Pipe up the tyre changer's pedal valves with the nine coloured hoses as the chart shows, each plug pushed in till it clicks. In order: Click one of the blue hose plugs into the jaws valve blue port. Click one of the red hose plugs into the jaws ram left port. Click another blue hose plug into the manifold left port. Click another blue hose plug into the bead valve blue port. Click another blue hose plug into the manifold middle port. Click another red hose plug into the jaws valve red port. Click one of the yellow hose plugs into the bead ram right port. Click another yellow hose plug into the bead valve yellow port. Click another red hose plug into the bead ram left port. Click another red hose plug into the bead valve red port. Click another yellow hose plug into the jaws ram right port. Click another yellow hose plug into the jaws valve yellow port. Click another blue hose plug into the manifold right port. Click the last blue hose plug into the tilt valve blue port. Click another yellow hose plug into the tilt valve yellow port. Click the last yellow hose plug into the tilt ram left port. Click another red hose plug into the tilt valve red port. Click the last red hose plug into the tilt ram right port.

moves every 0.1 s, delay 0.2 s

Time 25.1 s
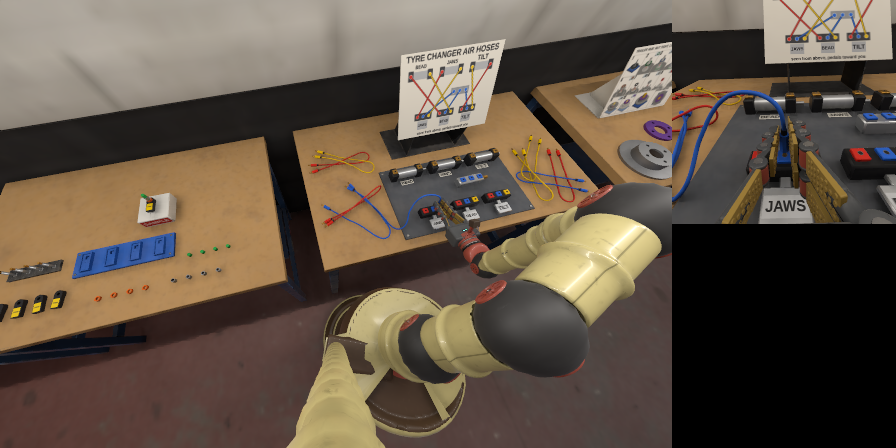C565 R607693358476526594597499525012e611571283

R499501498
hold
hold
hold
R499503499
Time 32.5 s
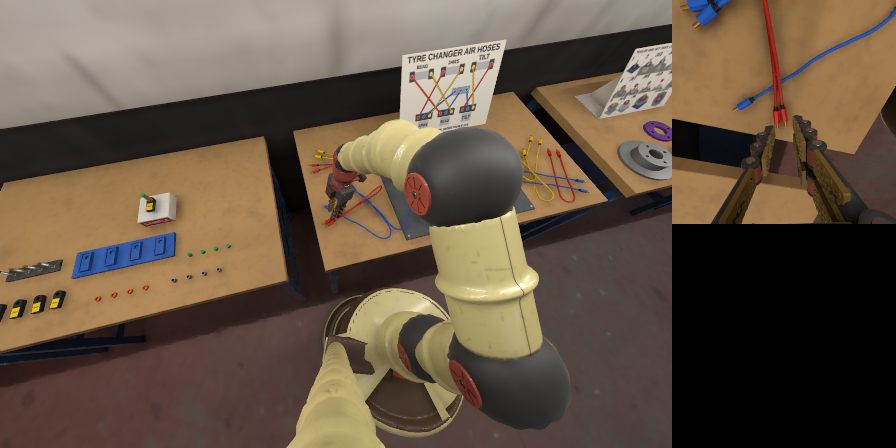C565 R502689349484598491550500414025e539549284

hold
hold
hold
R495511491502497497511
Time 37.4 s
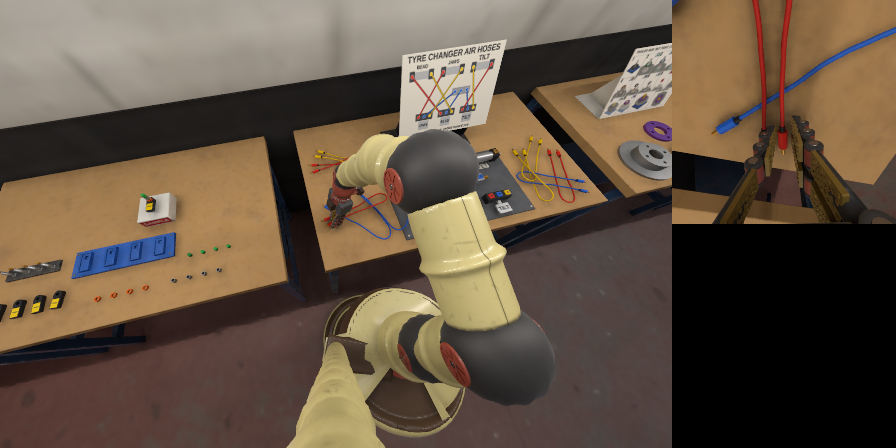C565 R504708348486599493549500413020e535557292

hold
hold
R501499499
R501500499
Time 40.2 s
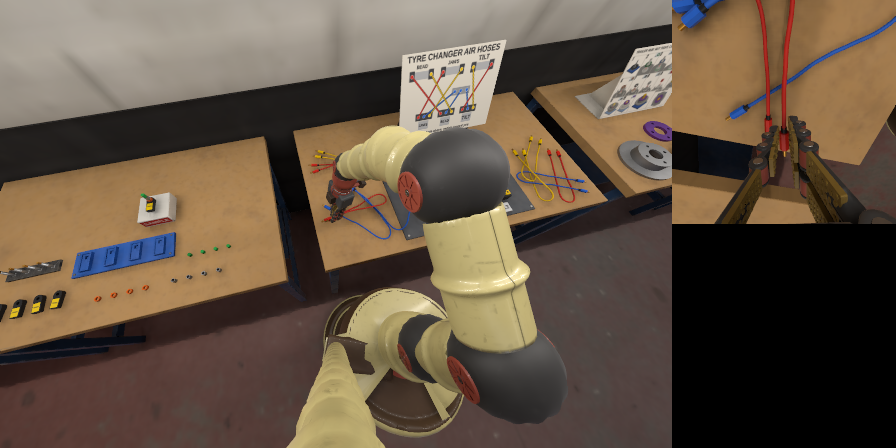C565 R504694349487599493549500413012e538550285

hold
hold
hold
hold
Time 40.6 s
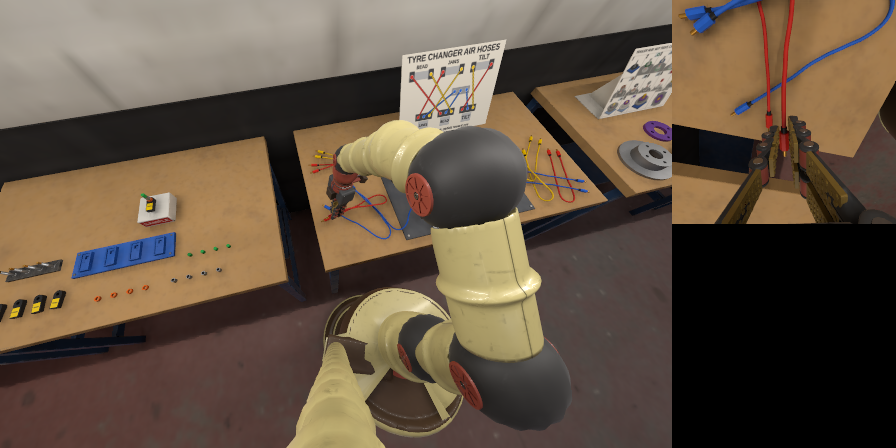C565 R504690349487599492549500413012e539548283

R505482501
R510464505501499498500
R519446511504497494500
R526441515506496489500
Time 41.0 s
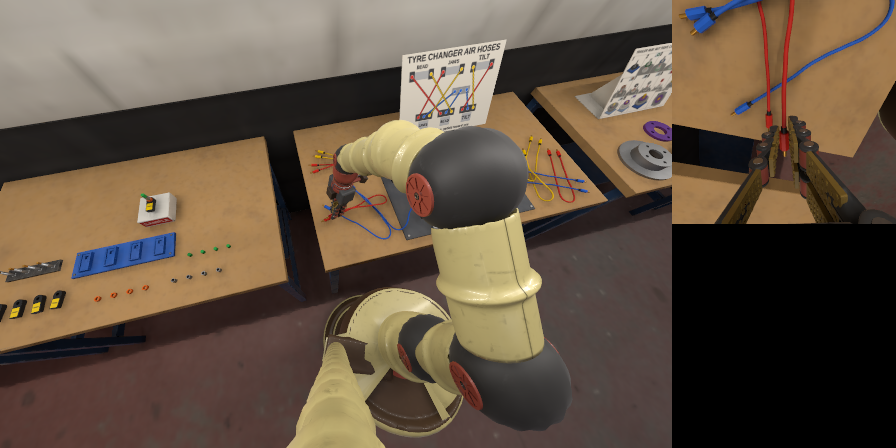C565 R504689349487599492549500413012e539547282

R533439521509495485500
R540443526511494481500
R549457532514492478500
R556472537516492476500
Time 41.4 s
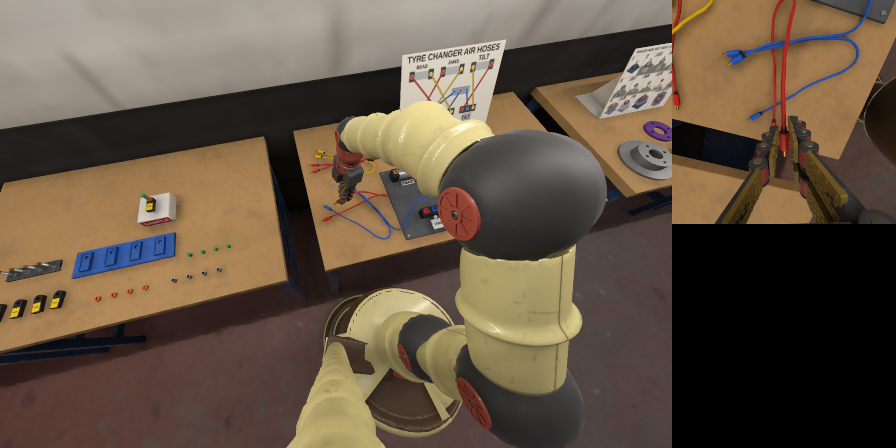C565 R512669354496600498553501415012e543539272

R561486540518492476500
R562493542519492476500
R563496542520491477500
R563497542520491478500
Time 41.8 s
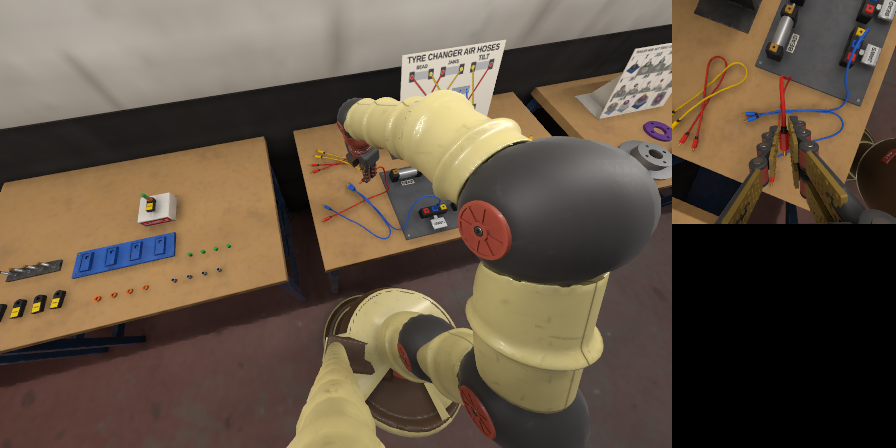C565 R535654370527594521563500422012e545537268

R563496542521491478500
R561498541522492479500
R556507538522492480500
R551519534522491481500
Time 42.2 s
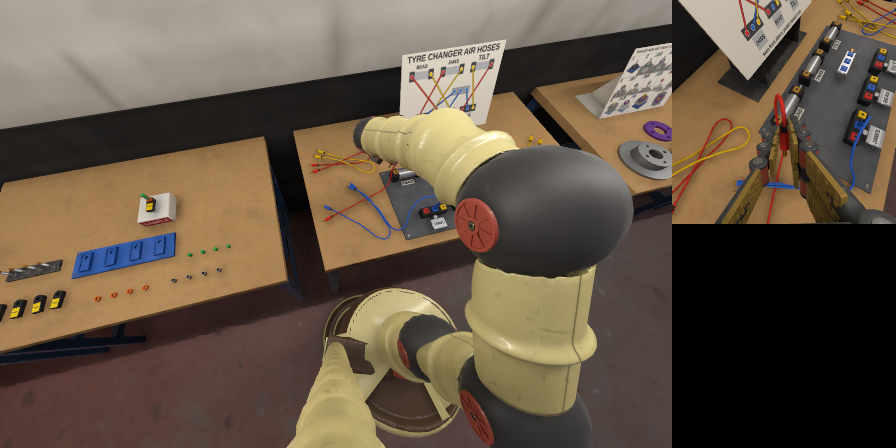C565 R560654387548574547571499430012e547542271

R545533531521491482500
R540544528521492484500
R532546523518493487500
R523542518515494490500e509554540
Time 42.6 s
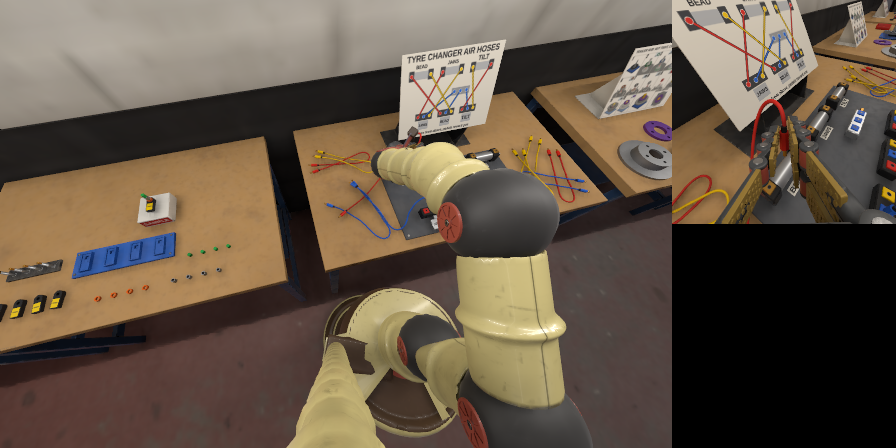C565 R581661402557544570578498438012e550558278

R516533513511495493500e508539539
R512529510507497495500e507530536
R508518506504498498500
R503508502
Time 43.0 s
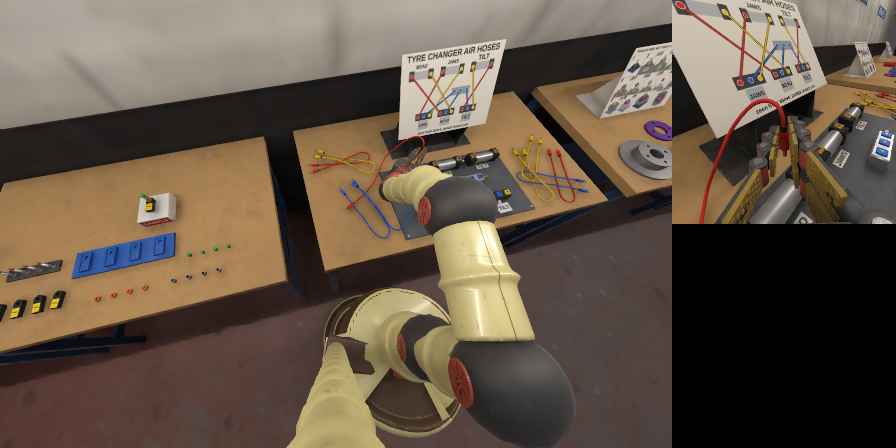C565 R591677411556520580582498443012e553579292

hold
R501498498500500500500
hold
hold
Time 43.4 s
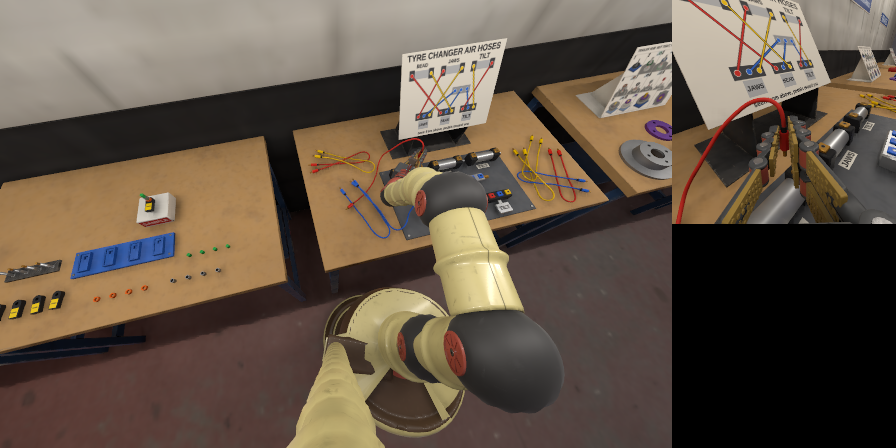C565 R592682412555516582583498445012e555583296

R519502491501500501500
R536503483502500501500e518503501
R544506480502500501500
R539505487
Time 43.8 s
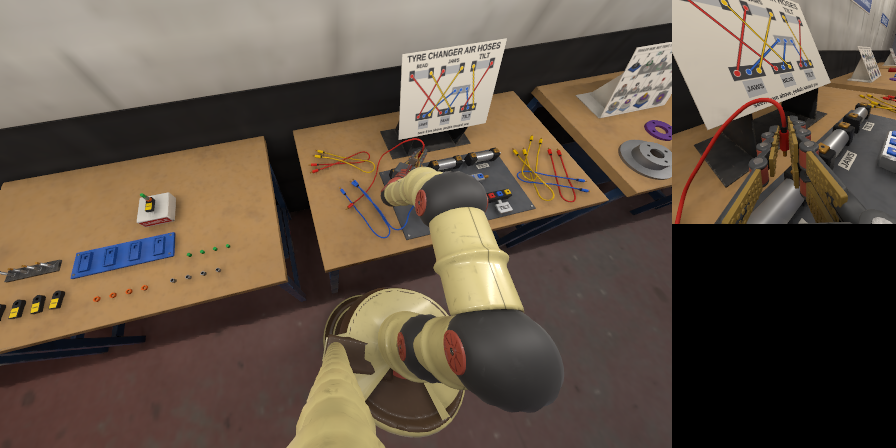C565 R595682412555516582583498445012e556583296

R529509497
R521506509
R515505515
R511503514
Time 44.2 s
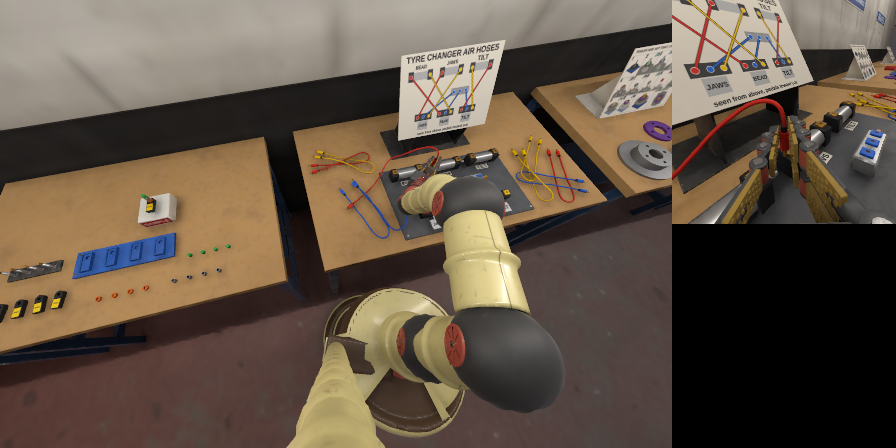C565 R608686407554515582583500445012e563586297

R507501508
R504499503
R502499500
hold
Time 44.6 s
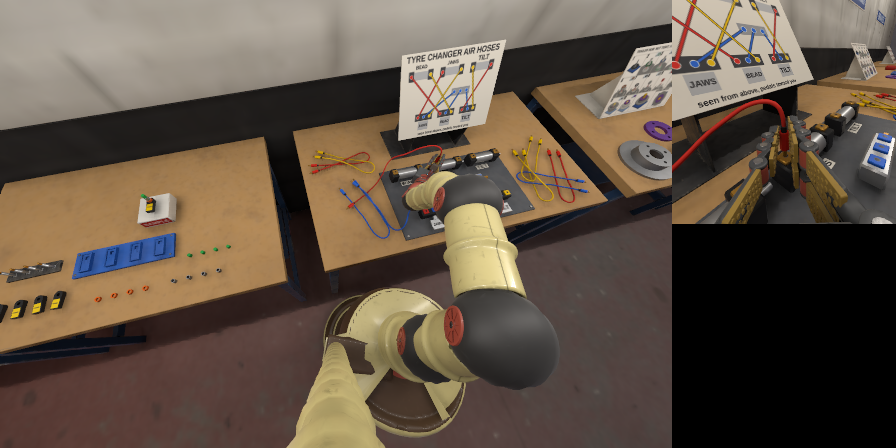C565 R614689412555515582583500445012e566589300

hold
hold
Re501501508
R501499498
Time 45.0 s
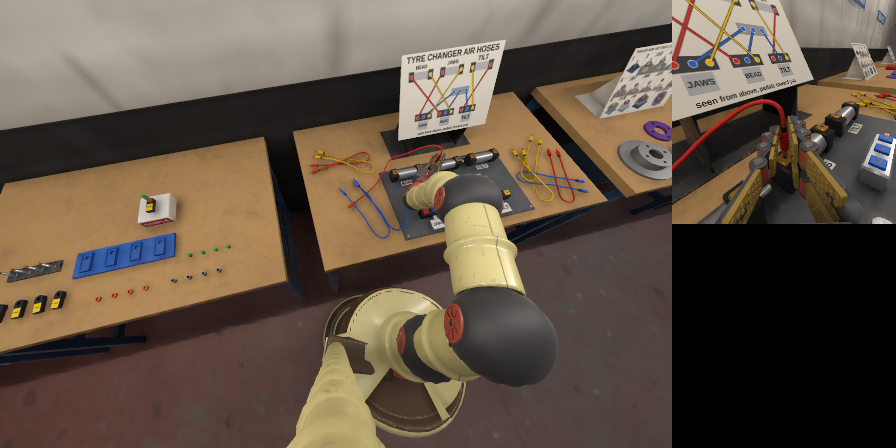C565 R615689413555515582583500445012e566590300

R501501498
R501502498
R501502499
hold
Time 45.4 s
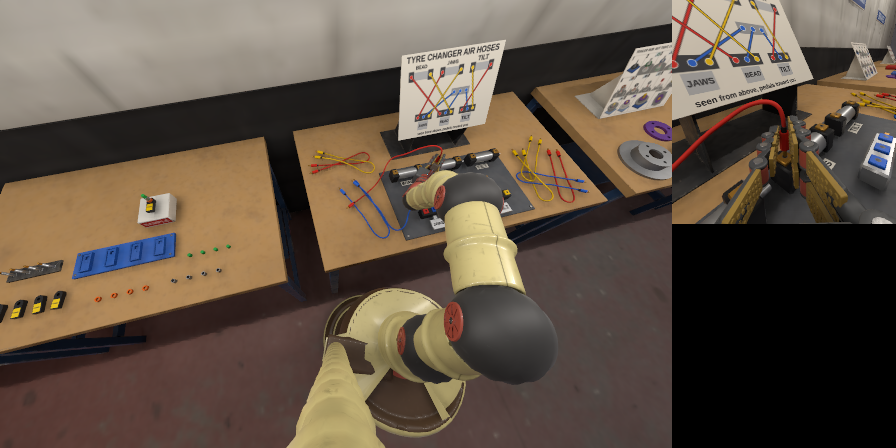C565 R615689413555516582583500445012e566590301

R501501499
R501501499500500500500
hold
hold
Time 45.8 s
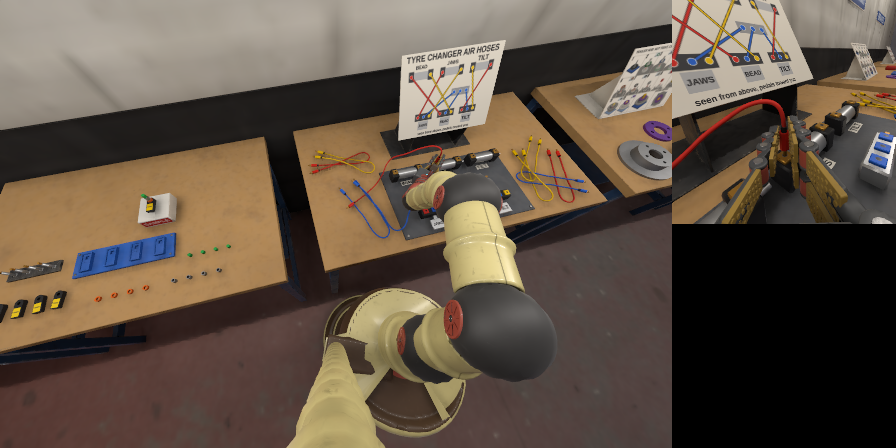C565 R615690413555515582583500445012e567590302

R501501500
hold
R501500499
R502500498
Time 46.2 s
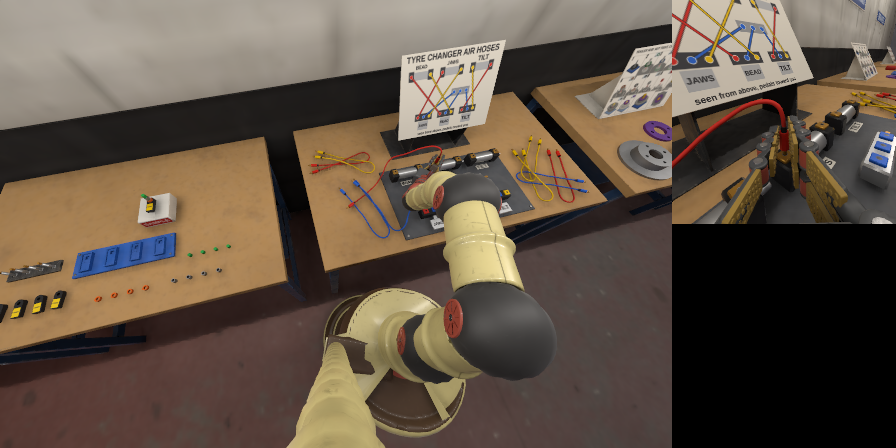C565 R615690413555515582583500445012e567591302

R501500498
R500500498
hold
R501500499
hold
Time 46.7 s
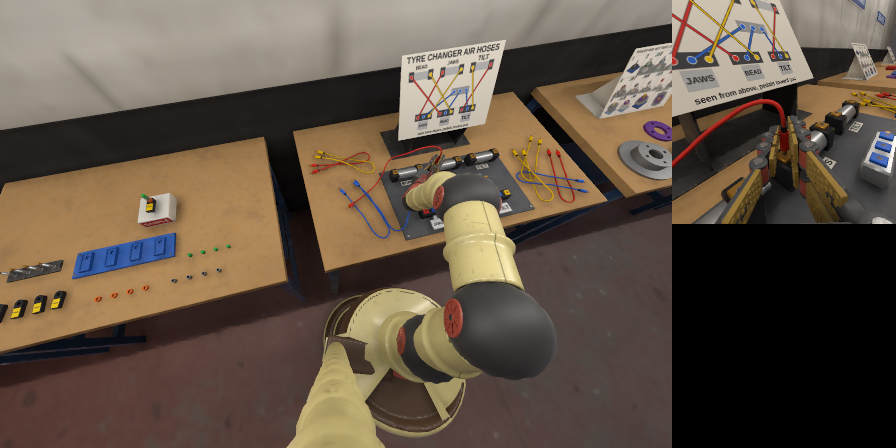C565 R615690413555515582583500445012e567591302

hold
R501504499
R501508499
R501510499
R501511499
hold
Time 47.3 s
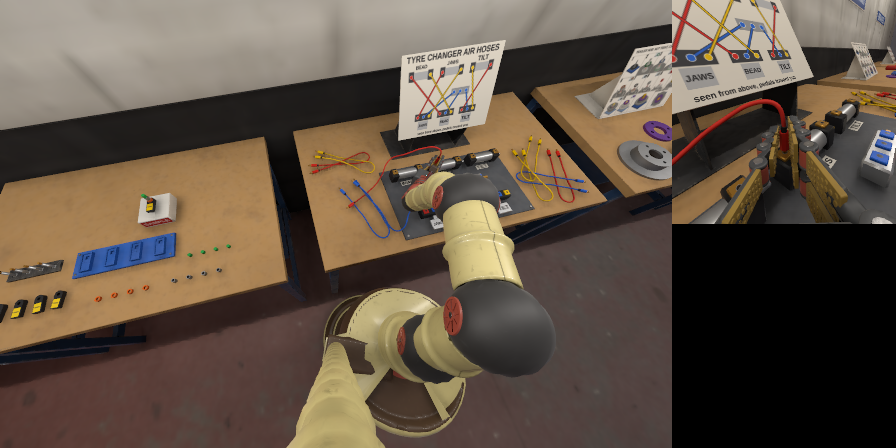C565 R615692413555514582583500445012e567592303

hold
R500506499
hold
hold
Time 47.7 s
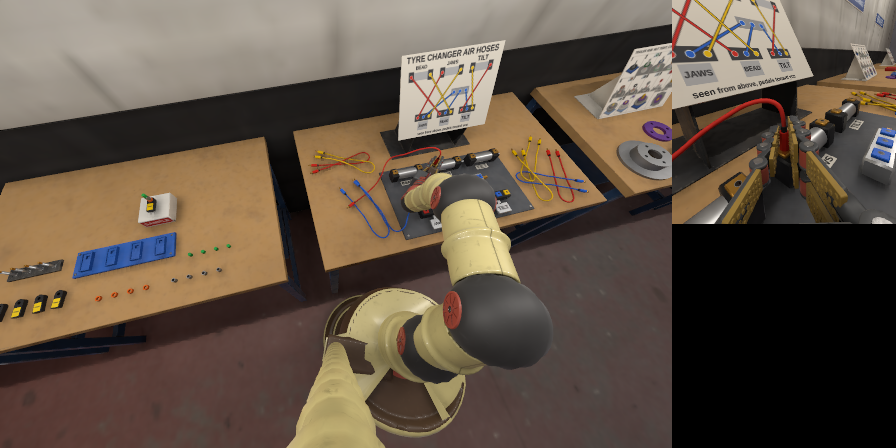C565 R615693414555513582583500444012e567594305

hold
R501503499
R501500499
R500498499
R500497499
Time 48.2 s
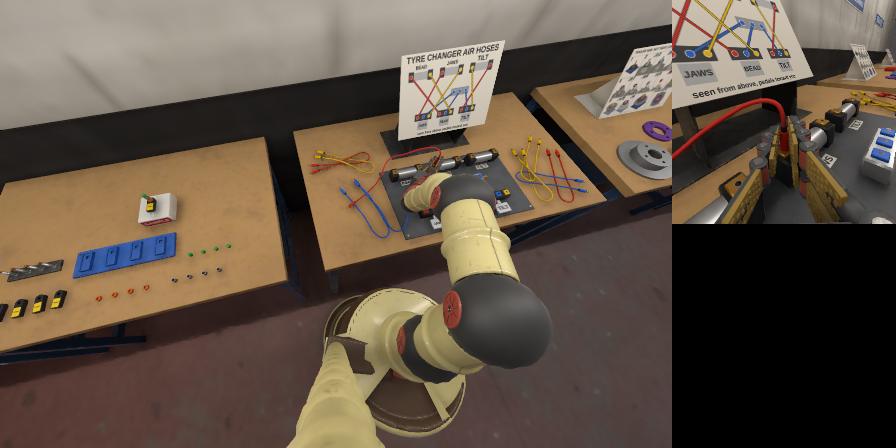C565 R615693414555513582583500444012e567594305

hold
hold
R500498499
R500498499500500500514
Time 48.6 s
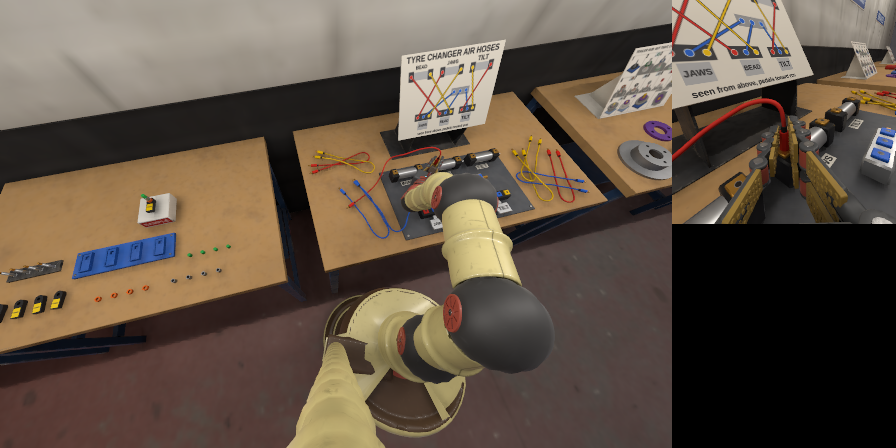C565 R615693413555515582583500444012e567593303

R500499499500500500509
hold
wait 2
R501498499
R501498498
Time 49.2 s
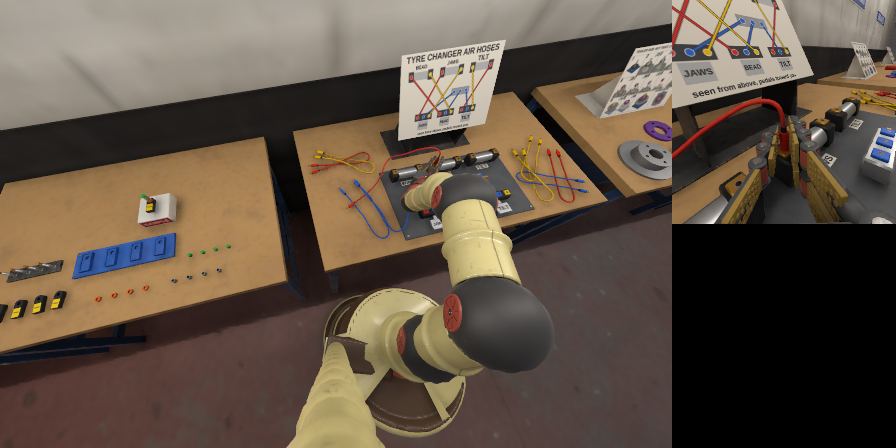C565 R614693413555515582583499444015e567593303

R497497493
R493494487
R488481483501500500500
R485468481501499500504
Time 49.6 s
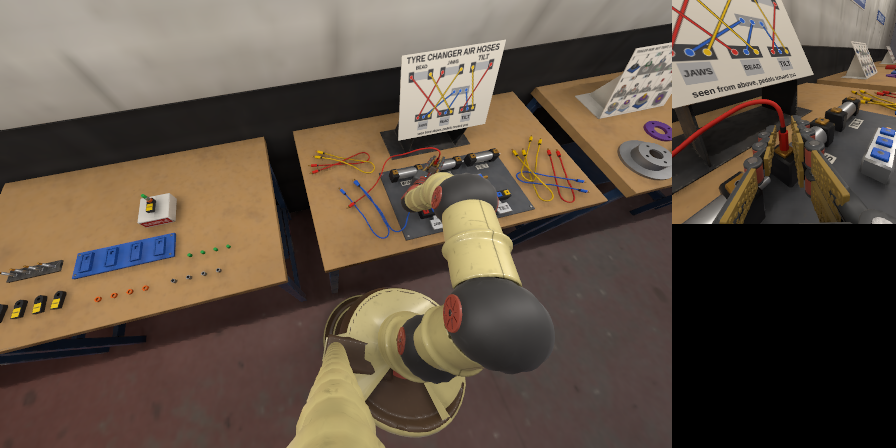C565 R615693413555515582583500444021e566592302

R481453480503500501500
R478444480504502503500
R474438483506505506500
R471436486508509510500
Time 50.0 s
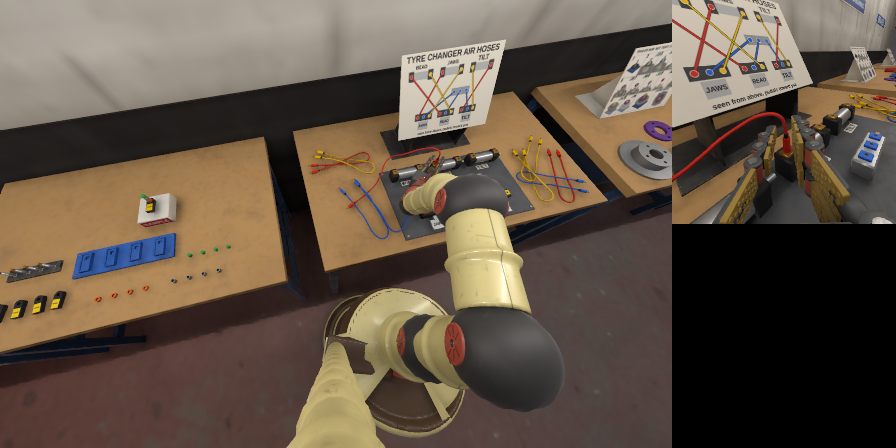C565 R608682405554514583584501445021e563582294

R467439490509514517500
R462445494510518524500
R456463496508520529500
R452483496505520533500
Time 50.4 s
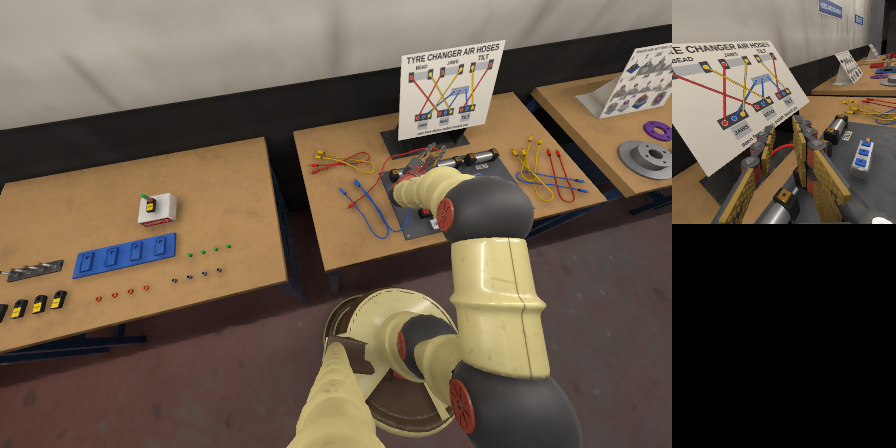C565 R598661400560513579578514439025e554566282

R450496496503519535500
R451499496502518536500
R452500496502517536500
R454499496502516537500
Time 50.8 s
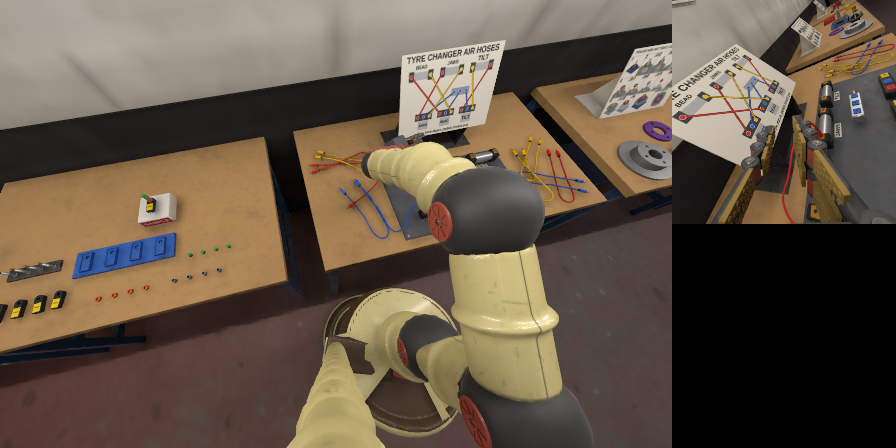C565 R581649398570533564547546425025e547555278

R456500495501515537500
R457500496500515537500
R459506497499515536500
R461513498497516536500
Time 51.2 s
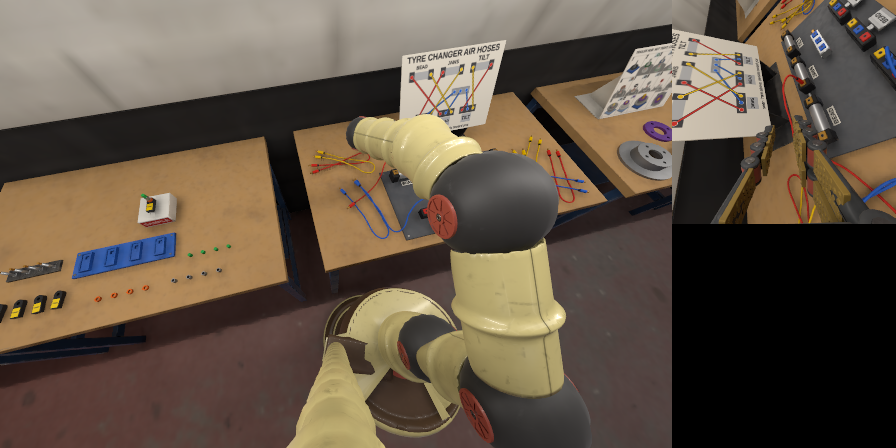C565 R560650396556567548496561421025e545548276

R464527498495516535500
R467539498493517534500e504510526
R472551497491518532500e505519534
R476556498490519530500
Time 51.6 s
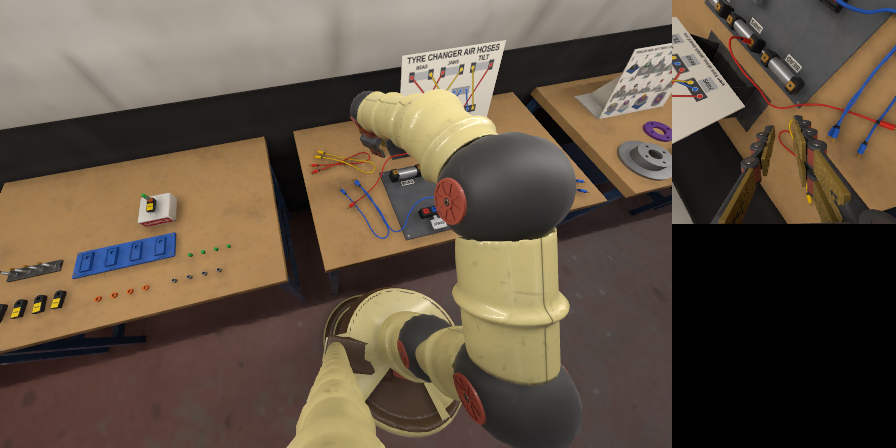C565 R544656396528589536452546425025e545545280

R483553498491517525500
R489547498493513518500
R495537498494508511500
R498529498496504506500
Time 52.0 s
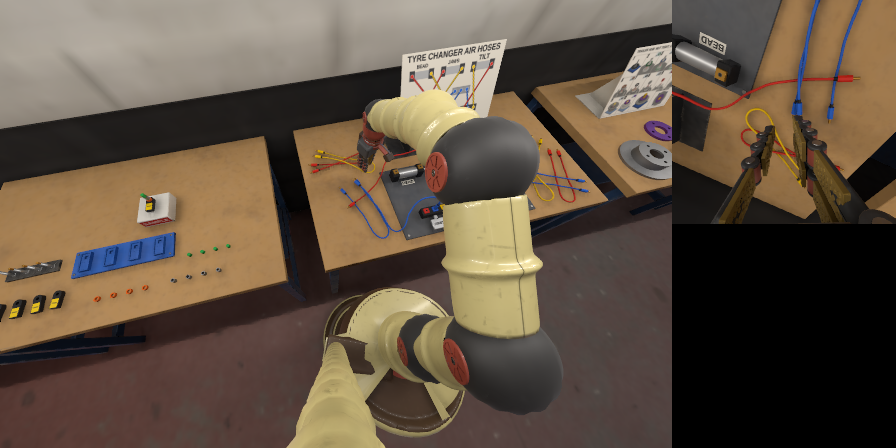C565 R534677394499598521423512438025e547552292

R500515499
R500506498
hold
hold
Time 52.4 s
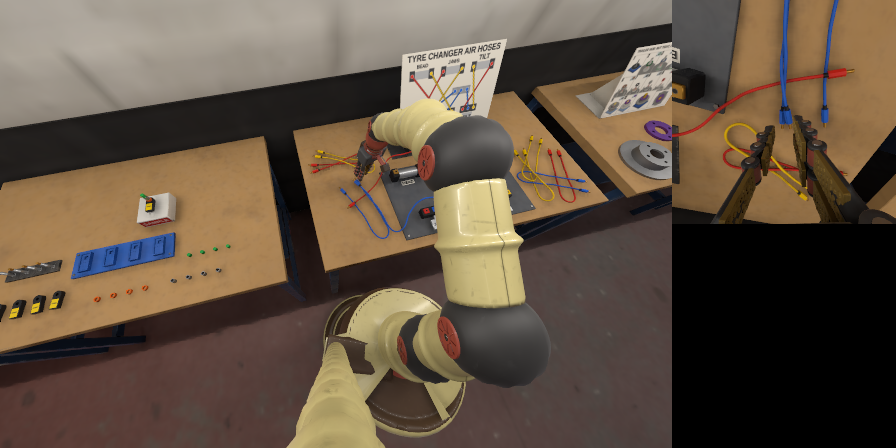C565 R532689394490598515417500444025e548558299

hold
R498509501496496498500
R495519503493492495500
R492526504491490493500
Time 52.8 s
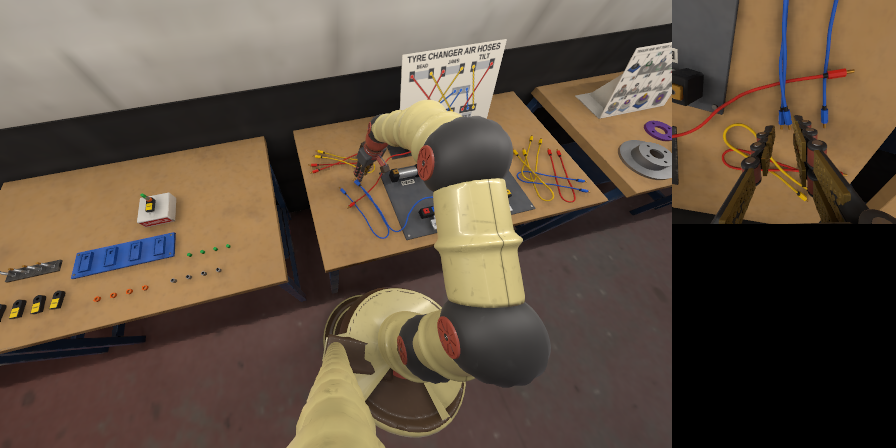C565 R532690394490598516417500444025e548558299

R493525504492491494500
R495522501495494496500
R500520498
R501514498501500500500
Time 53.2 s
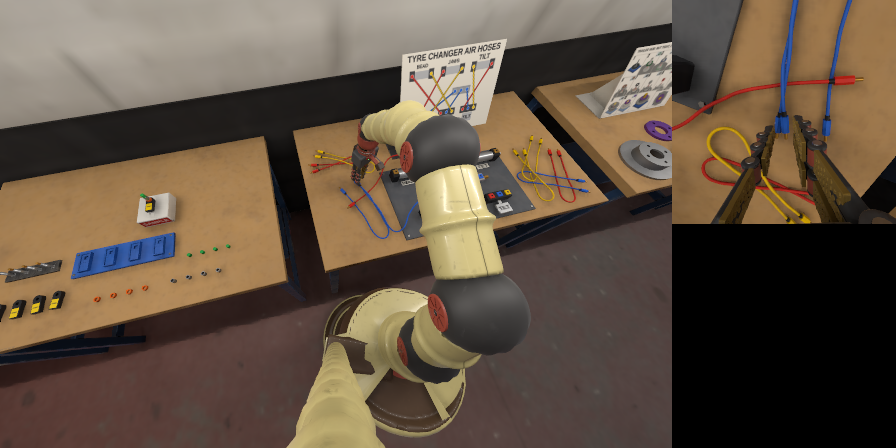C565 R529699395496600504425500434025e544566309

R501508498
R501503499
hold
hold
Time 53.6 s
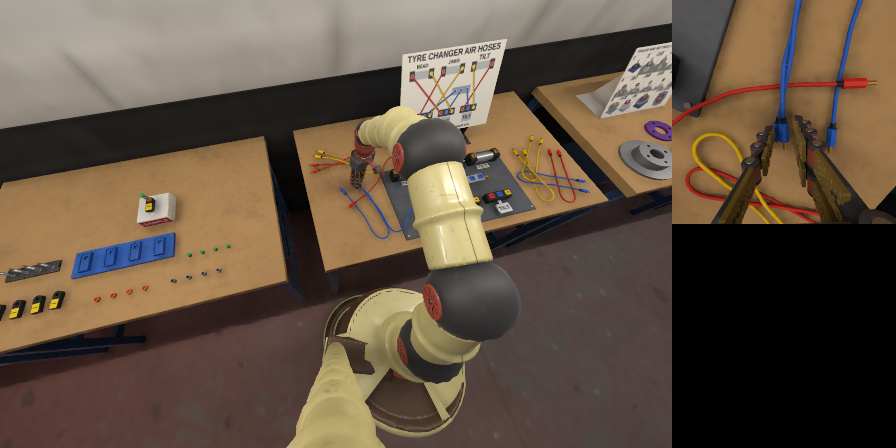C565 R529706396498600502426500433025e543570312

R500499499500500500475
hold
hold
hold
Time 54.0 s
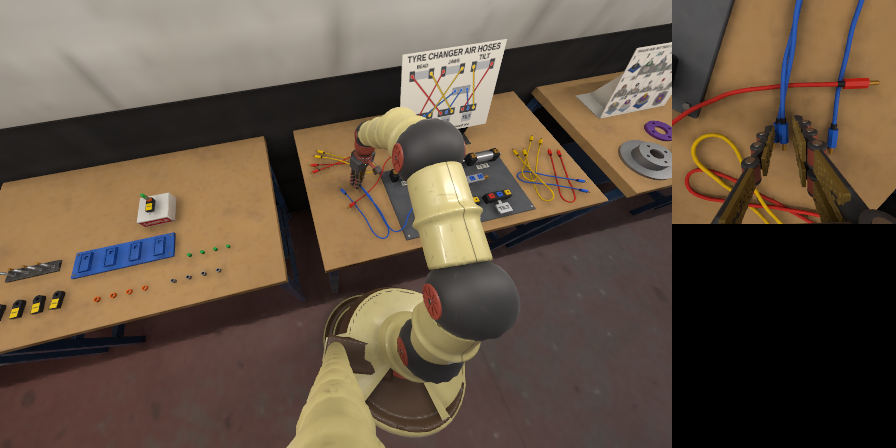C565 R529706396498600502426500433025e543571313

hold
R501499498
hold
hold
